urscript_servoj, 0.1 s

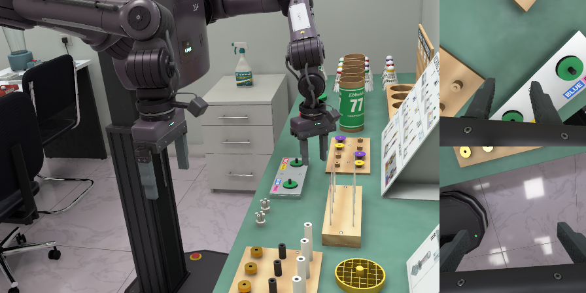R joints 26 116 -32 111 -78 20 101, 322 -515 234, 0 0 -100, 0 -100 0, 110. L joints 93 1 -114 77 -67 8 121, 477 -39 68, 0 0 -100, -72 -69 0, 43. Torso joints 729. Camera 771 -1191 618, -41 83 -38, 91 40 -11
servoj([0.4519, 2.0203, -0.5639, 1.9394, -1.3556, 0.3494, 1.7541]) # right
rq_move(0) # right
servoj([1.6256, 0.0097, -1.9845, 1.3421, -1.1773, 0.1427, 2.1139]) # left
rq_move(154) # left
set_torso([0.729])

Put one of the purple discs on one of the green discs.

servoj([0.4535, 2.0221, -0.5656, 1.9391, -1.3551, 0.3500, 1.7531]) # right
servoj([1.6347, 0.0991, -2.0080, 1.3320, -1.1644, 0.1583, 2.0166]) # left
rq_move(143) # left
